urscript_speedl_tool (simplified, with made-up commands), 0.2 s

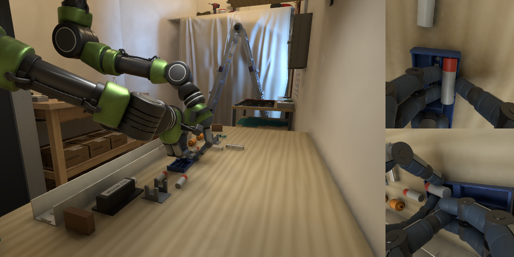R -27 203 594, 23 79 58, -28 62 -73, 0, tips 0 -3 143, 12 -2 143, -12 -2 144. L 2 222 624, -11 99 -7, 92 8 -38, 11, tips 0 13 145, 12 -17 146, -12 -14 147. Base. Camera 246, 0 22 97, 100 0 0

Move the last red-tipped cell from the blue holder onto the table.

right: speedl(in_tool([0.000, 0.000, 0.000, 0.00, 0.00, 0.00]), a=5)
right: rq_move(255)
right: set_thumb([0.000, -0.032, 0.017])
right: set_index([0.000, 0.025, 0.013])
right: set_middle([0.000, 0.025, 0.015])
left: speedl(in_tool([0.000, 0.001, -0.002, 0.00, 0.00, 0.00]), a=5)
left: rq_move(255)
left: set_thumb([0.000, -0.027, -0.012])
left: set_index([0.000, 0.020, -0.008])
left: set_middle([0.000, 0.023, -0.009])
set_base([0.000, 0.000, 0.00])
